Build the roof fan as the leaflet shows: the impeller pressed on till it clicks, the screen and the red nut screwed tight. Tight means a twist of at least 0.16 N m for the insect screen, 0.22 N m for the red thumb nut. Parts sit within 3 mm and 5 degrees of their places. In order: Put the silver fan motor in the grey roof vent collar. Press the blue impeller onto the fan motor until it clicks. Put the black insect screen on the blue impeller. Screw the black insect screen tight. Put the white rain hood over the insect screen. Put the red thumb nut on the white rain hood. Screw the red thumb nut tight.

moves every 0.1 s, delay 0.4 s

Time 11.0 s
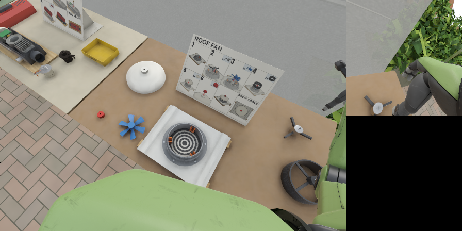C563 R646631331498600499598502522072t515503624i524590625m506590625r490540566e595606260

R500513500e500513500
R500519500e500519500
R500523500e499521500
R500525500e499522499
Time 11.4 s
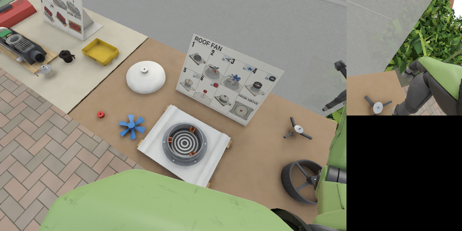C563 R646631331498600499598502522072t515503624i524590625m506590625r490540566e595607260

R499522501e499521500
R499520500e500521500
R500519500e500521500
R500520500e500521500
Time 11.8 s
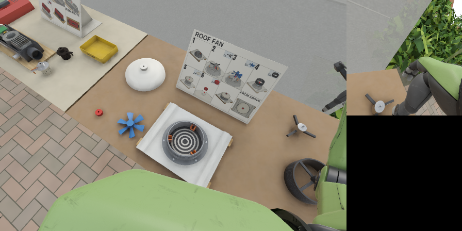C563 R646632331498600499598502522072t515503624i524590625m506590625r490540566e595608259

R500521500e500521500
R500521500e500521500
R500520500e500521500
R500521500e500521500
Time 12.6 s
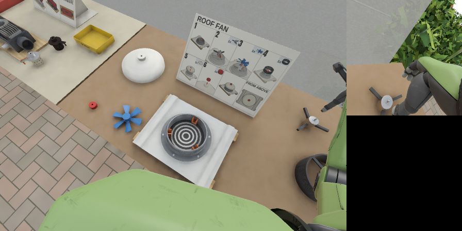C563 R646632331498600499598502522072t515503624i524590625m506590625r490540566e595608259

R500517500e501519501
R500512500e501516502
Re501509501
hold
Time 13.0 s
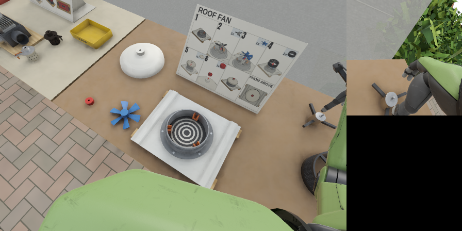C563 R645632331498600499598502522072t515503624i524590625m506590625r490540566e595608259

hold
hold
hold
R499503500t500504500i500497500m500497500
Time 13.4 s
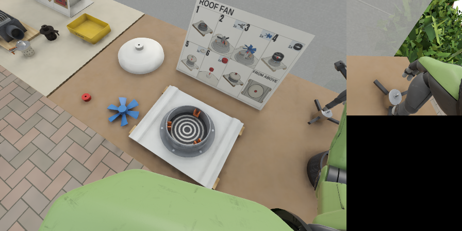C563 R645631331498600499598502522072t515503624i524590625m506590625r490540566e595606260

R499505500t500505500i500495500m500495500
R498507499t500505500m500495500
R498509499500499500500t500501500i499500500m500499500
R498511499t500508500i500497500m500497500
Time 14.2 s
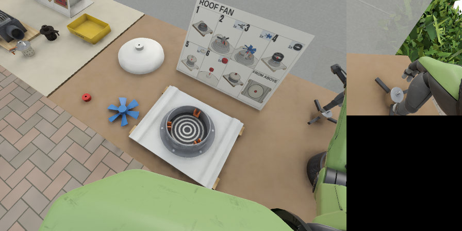C563 R645635330498600499597502523062t515509624i523586625m506586625r490540566e594608258

R500510500500499500500
R499509500500499500500
R499507500500499500500
hold
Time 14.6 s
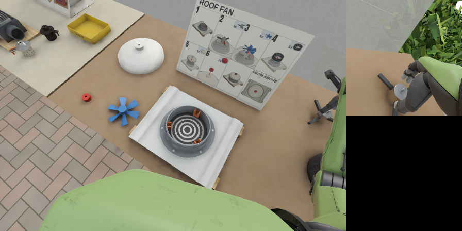C563 R645640330498600499597502525056t515511624i524583625m506583625r490540566e593609257

hold
R500500500
hold
Rt500504500i500496500m500496500
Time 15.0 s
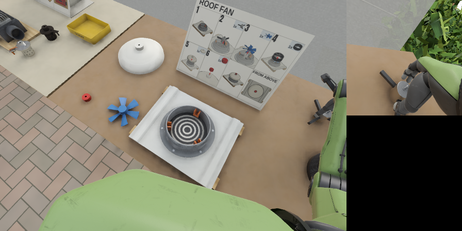C563 R644643330498600498597502526058t515510624i524583625m506583625r490540566e592610257

Rt500505500i500495500m500495500
Rt500505500i500495500m500495500
Rt500504500i500495500m500495500
Rt500504500i500495500m500495500
Rt500504500i500495500m500495500
Rt500504500i500495500m500495500
Rt500504500i500495500m500495500
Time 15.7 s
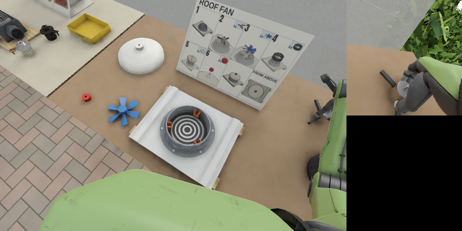C563 R644643330498600499597502526048t515515624i524578625m506578625r490540566e592610257

Rt500504500i500495500m501500500
Rt500504500i500495500
Rt500504499i500498499m500497499
Rt500511498i499495499m500492498r500501498
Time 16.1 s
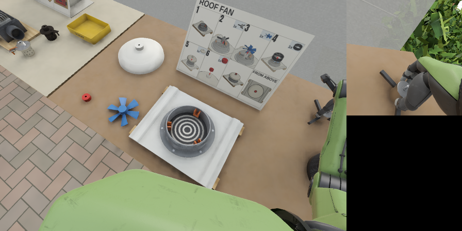C563 R644643330498600499597502526036t515520624i524571626m506571626r490540566e592610256

Ri499495498m500493498r500500497
Rt501513497i499493498m500494498
Rt501514497m500494498r500500497
Rt501515497i499492499m499493498r500500497
hold
Rt501515497m500492498r500501497
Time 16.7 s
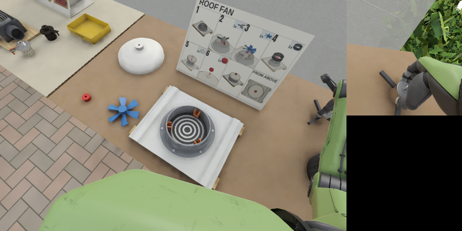C563 R644643330498600499597502526034t515521624i524570625m507571625r490541564e592610256

Rt501516497i499492498
R500499500i499491498r500501497
R500496500t501517496r500501498
R500490500r500501498e500492500
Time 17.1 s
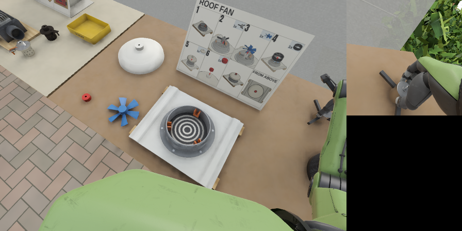C563 R644643330498600499597502526033t515522624i524569626m506570625r490540560e592610256

R500483500t502519495m499491497r500501499e500483500
R499477500t502520495i499490497m499490497r500501499e500478500
R499473500e501477501
R499471500e501477501
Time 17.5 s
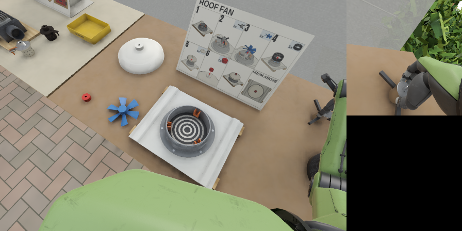C563 R644642330498600498597502526033t515522624i524569626m507570625r490542557e592610256

R500474500e501477500
R500477500e500478500
R500478500e500478500
R500476500e500478500
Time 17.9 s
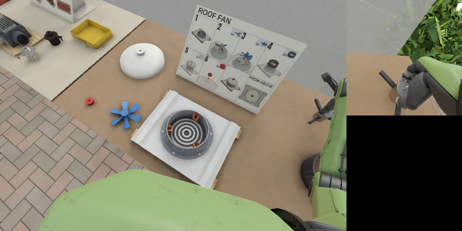C563 R644641330498600498597502526032t515522624i524569625m506570625r490543556e593610257

R499477499e500478500
R500478499e500478500
R500477500e500478500
R500476500e500478501
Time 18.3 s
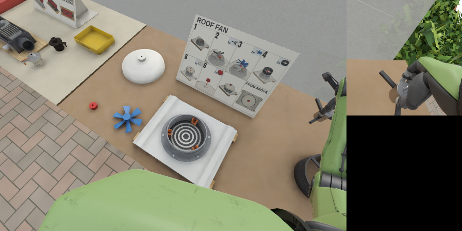C563 R644641330498600498597502526032t515522624i524569625m506570625r490543556e593610257

R499477500e500478500
R499481500e499479499
R499487500e499483499
hold
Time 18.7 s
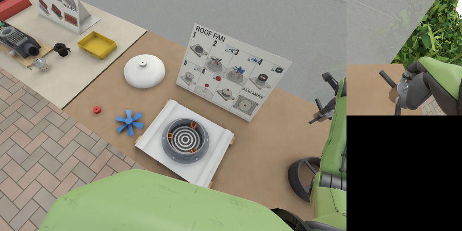C563 R644641330498600498597502526032t515522624i524569625m506570625r490543556e593610257

R500498500
R500499500
hold
hold
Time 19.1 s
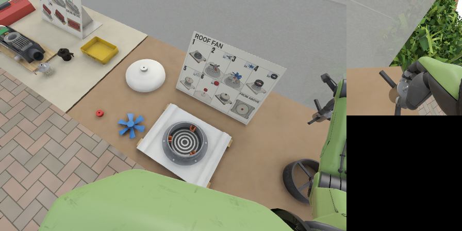C563 R644643330498600499597502526032t515522624i524569625m506570625r490543556e592610256

R493499498500499500500
R487500496
R483501495500498500500
R481501495500497500500
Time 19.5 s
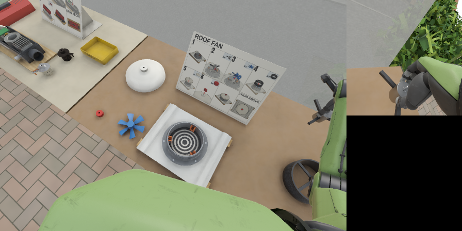C563 R644643330498600498597502526032t515522624i524569625m506570625r490543556e592610256

R479502495500496500500
R478501495500496500500
R475501495500495500500
R472502494500494500500
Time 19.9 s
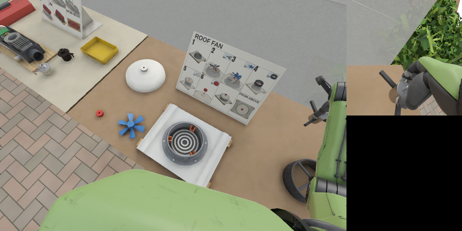C563 R639643328498600499596502528032t515522624i524569625m506570625r490543556e591612254

R470502494500492500500
R469502493500491500500
R467503491499491500500
R465504489499490501500
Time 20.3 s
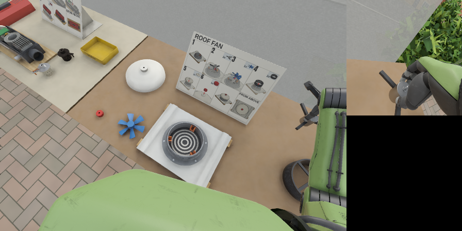C563 R628644325499600499593502536032t515522624i524569625m506570625r490543556e587617247

R465504490500489500500
R465503492500488500500
R465502493500487501500
R465502494500487500500
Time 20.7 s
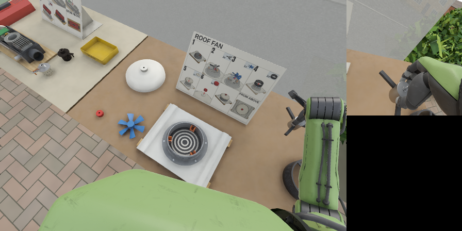C563 R614646321499600498587502549032t515522624i524569625m506570625r490543556e582622239

R465502493500486500500
R465502492500486500500
R465502492500486501500
R465503492500487501500
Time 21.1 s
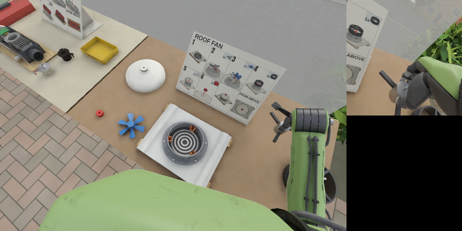C563 R600647317500600498576502564032t515522624i524569625m506570625r490543556e575626232

R467503492500487501500
R468503492500487500500
R469503492500487500500t503520495i498489498m501490497
R471503493500488500500
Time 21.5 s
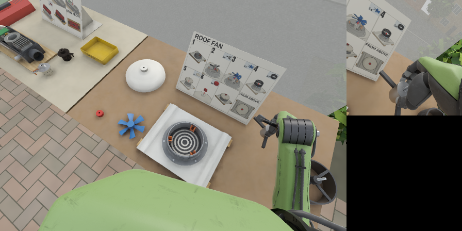C563 R586648314500600498562502579032t515522624i524569625m506570625r490543556e566629226

R473503493500490501500
R475503494499491501500
R477502495500491500500
R479501496500491500500
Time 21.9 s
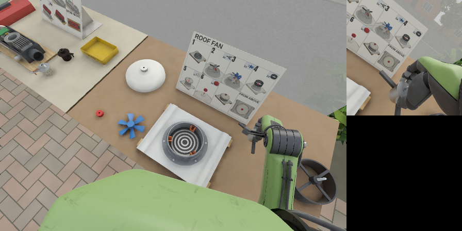C563 R573649310501600498546501589032t516522624i524569626m507570626r490543556e555632221

R482502497500493500500
R485502498500495501500
R491501499500497501500
R497499500
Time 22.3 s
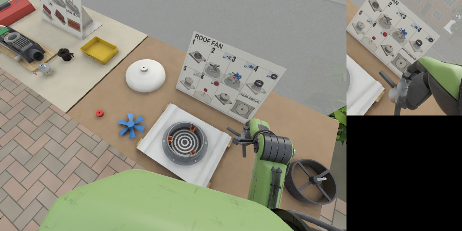C563 R563650308501600498533502594032t516522624i524569626m507570626r490543556e545633218

hold
hold
B499500503
B497500514
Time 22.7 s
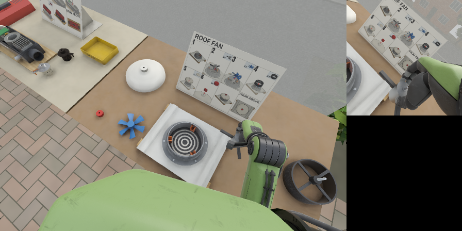C563 R560651307501600498529502596032t516522624i524569626m507570626r490543556e541633217

B494500529
R499499500 B491500543
B489499555
R499499500 B487499565
B485499571
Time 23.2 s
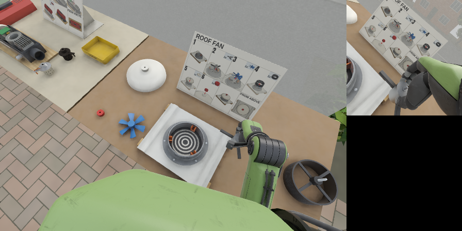C563 R559651307500600498529502596032t516522624i524569626m507570626r490543556e541633218

B484499573
B484499572
B486499568
B487499562
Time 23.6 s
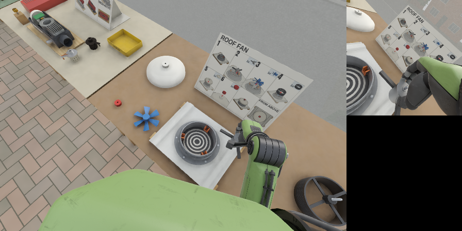C563 R559651307500600498529502596032t516522624i524569626m507570626r490543556e540633218

B489499552
B492500539
B495500524
Rt501520495i498489497m499491497 B497500511
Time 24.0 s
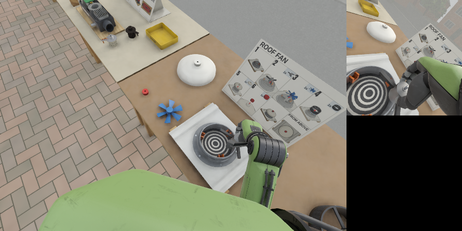C563 R559651307500600498529502596032t516522624i524569626m507570626r490543556e541633218

R501500500
hold
hold
hold
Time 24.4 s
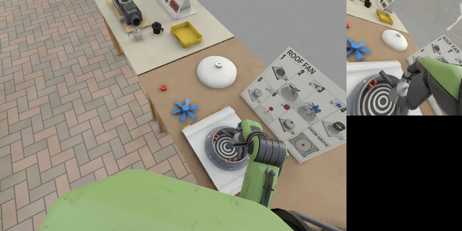C563 R559651307500600498529502596032t516522624i524569626m507570626r490543556e541633218

R499502500
R499506501
R498509501500499500500
R498511500
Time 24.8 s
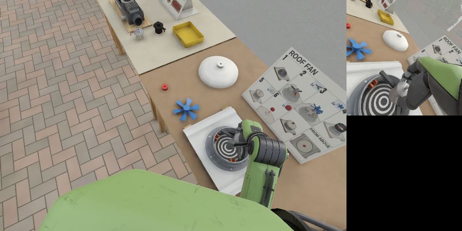C563 R560651307500600498529502596032t516522624i523569626m506570626r490543556e541633218

R498512500500499500500
R498512500
R499512500
R499512500
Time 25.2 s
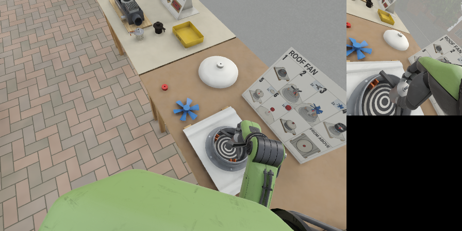C563 R559654307500600498528502596032t516522624i523569626m506570626r490543556e540633216

R500510500
R500507500
R500504500
hold
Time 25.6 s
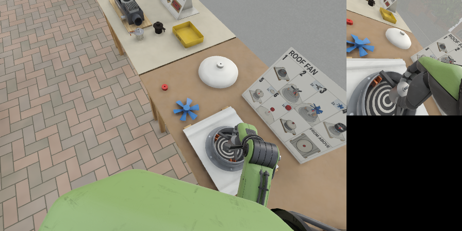C563 R559660307500600498527502596032t516522624i523569626m506570626r490543556e539632215

hold
Rt500520495
hold
hold
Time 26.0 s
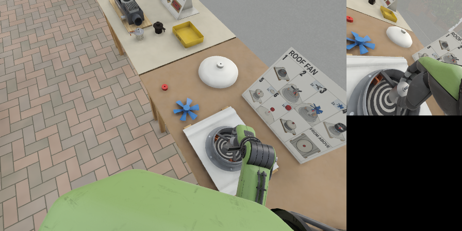C563 R559663308500600498527502596032t516522624i523569626m506570626r490543556e538632214

R499499500
hold
hold
hold
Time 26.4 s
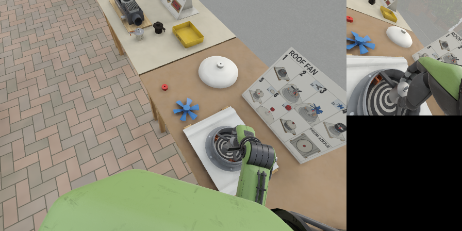C563 R559663308500600498527502596032t514522624i523569626m506570626r490543556e538632214

hold
R499500499500499500500
R499502499
R499503500
R499503500
R499503500t503520495
R500504499
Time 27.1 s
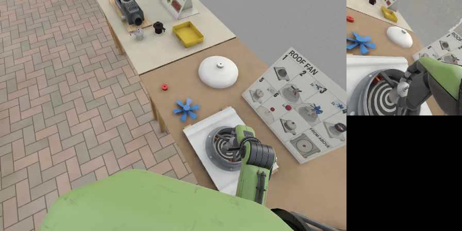C563 R558663307500600498527502596032t514522624i523569626m506570626r490543556e538632214

R500504499
R500504500
R499503500
R499503500
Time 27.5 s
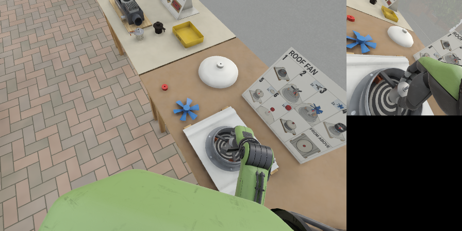C563 R558665307500600498526502596032t515522624i523569626m506570626r490543556e537632213

R500504500
R500504500
R499499500
hold
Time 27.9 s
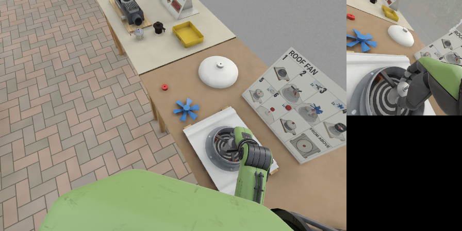C563 R558667307500600498526502596032t515522624i523569626m506570626r490543556e537632213

hold
hold
hold
hold
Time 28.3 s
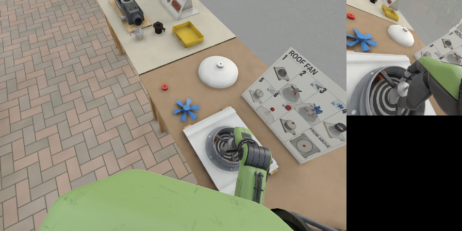C563 R558667307500600498526502596032t515522624i523569626m506570626r490543556e537632213

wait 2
R500501500
R500502500
R499502500
R499503500
R499504500
R499505500
R499499500t503519495m501489496
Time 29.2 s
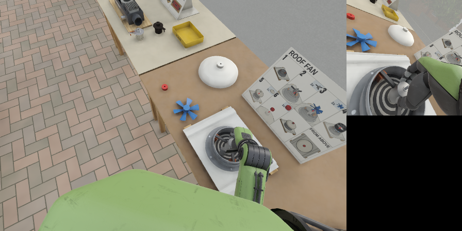C563 R558667307500600498527502596032t515522624i523569626m506570626r490543556e537632213

hold
hold
hold
hold
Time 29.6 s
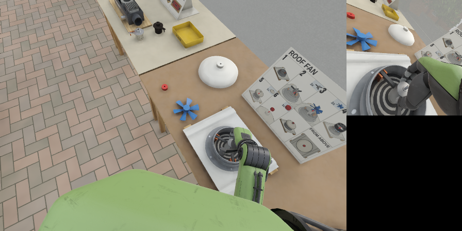C563 R558669307500600497526502596032t515523624i523569626m506570626r490543556e537632213

hold
hold
hold
R500499499
hold
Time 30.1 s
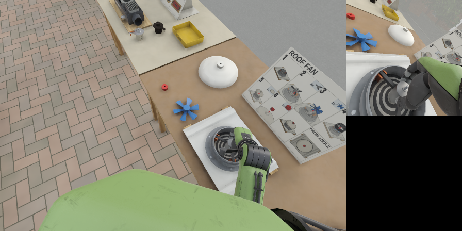C563 R558667307500600498526502596032t515522624i523569626m507570625r490543556e537632213

R500500500
R500501501
R500501501
R500501500
R500501500
R500501500500500500500
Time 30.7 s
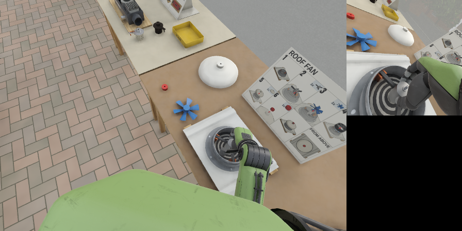C563 R558668307500600498527502596032t515522624i523569626m507570625r490543556e538632213

R500501499
R500501499
R500502500
hold
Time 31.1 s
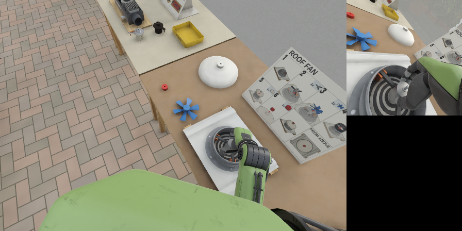C563 R558668307500600498527502596032t515522624i523569626m507570625r490543556e538632213

R500501500
R500501500
R500501500
R499501500
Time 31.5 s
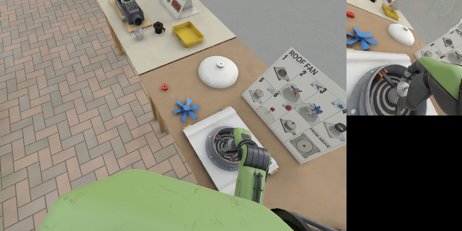C563 R558669307500600498527502596032t515522624i523569626m507570625r490543556e538632213

R499501500
R500502500
R500502500m499491497
hold
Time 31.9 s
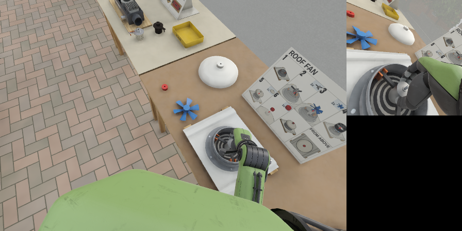C563 R558670307500600498527502596032t515522624i523569626m507570625r490543556e538632213

R500503499
hold
hold
R500500500500500500500
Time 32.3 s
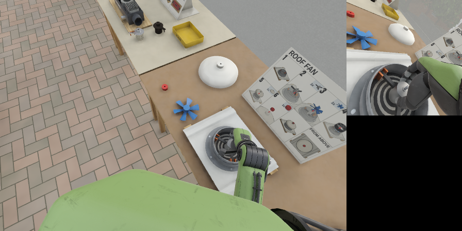C563 R558670308500600498527502596032t515522624i523569625m506570625r490543556e538632213

hold
hold
R500500500
R500499500
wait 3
R500500500t502516497i499491498m500493498
Rt501506499i500497499m500497499
Rt500499500i500501500m500501500
